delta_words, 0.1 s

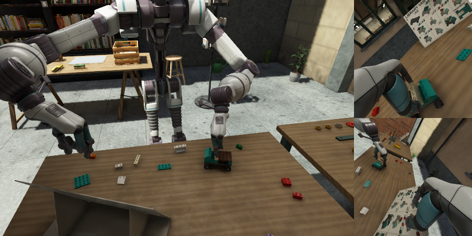R -303 405 484, 0 100 0, 96 0 -26, 26, tips 22 26 153, 22 90 155, 9 54 92. L 182 629 764, 8 100 -6, 16 4 99, 37, tips 21 -19 153, 21 -96 155, 9 -56 79. Base. Camera 723, 0 52 86, 100 1 0

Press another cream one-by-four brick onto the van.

R near 1 close 1t500500500i500500500m500500499 L down 1 near 1 tipaway 0 close 15t502473495i503523496m500501500 B500500500
